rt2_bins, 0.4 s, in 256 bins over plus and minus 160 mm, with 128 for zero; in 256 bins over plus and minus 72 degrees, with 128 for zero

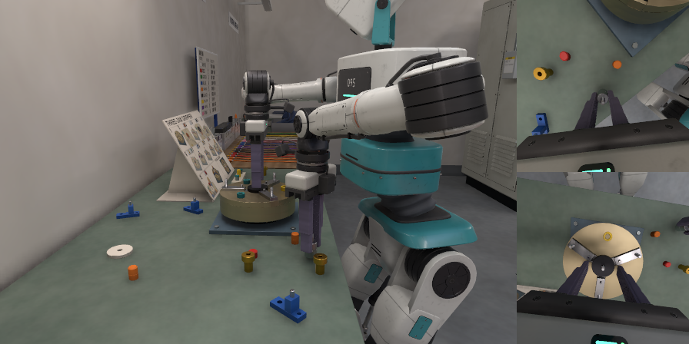R 385 -47 935, 0 0 -100, 23 97 0, 68. L 305 203 855, -1 0 -100, -73 -68 0, 25. Base. Camera 509 881 1192, -13 -96 -24, -99 14 -1

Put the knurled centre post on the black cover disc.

0 141 95 131 128 129 87 119 153 107 147 128 128 156 255 128 128 128
